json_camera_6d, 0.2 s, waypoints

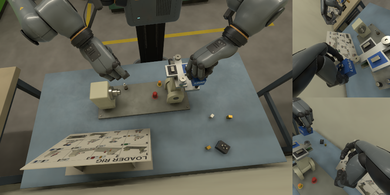R -83 -93 487, 39 21 90, 43 82 -38, 17, tips 17 23 107, 26 69 109, 6 44 75, -13 40 66. L 176 -72 481, 6 61 79, 96 -26 13, 21, tips 16 -20 124, 26 -70 125, 6 -45 63, -13 -42 57. Base. Camera 752, -5 -39 -92
{"right": {"position": [-0.083, -0.093, 0.487], "rotation": [0.817, -0.530, -0.227, 0.427, 0.821, -0.379], "gripper": 0.017, "thumb": [0.017, 0.023, 0.107], "index": [0.026, 0.069, 0.109], "middle": [0.006, 0.044, 0.075], "ring": [-0.013, 0.040, 0.066]}, "left": {"position": [0.176, -0.072, 0.481], "rotation": [-0.285, -0.746, 0.602, 0.956, -0.263, 0.127], "gripper": 0.021, "thumb": [0.016, -0.020, 0.124], "index": [0.026, -0.070, 0.125], "middle": [0.006, -0.045, 0.063], "ring": [-0.013, -0.042, 0.057]}, "base": [0.000, 0.000, 0.000]}

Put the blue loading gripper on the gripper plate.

{"right": {"position": [-0.083, -0.093, 0.486], "rotation": [0.817, -0.530, -0.227, 0.427, 0.821, -0.380], "gripper": 0.016, "thumb": [0.017, 0.023, 0.107], "index": [0.026, 0.069, 0.109], "middle": [0.006, 0.044, 0.074], "ring": [-0.013, 0.040, 0.067]}, "left": {"position": [0.168, -0.106, 0.495], "rotation": [-0.285, -0.750, 0.597, 0.957, -0.262, 0.127], "gripper": 0.005, "thumb": [0.019, -0.041, 0.119], "index": [0.024, -0.049, 0.119], "middle": [0.006, -0.045, 0.063], "ring": [-0.013, -0.041, 0.057]}, "base": [0.000, 0.000, 0.000]}
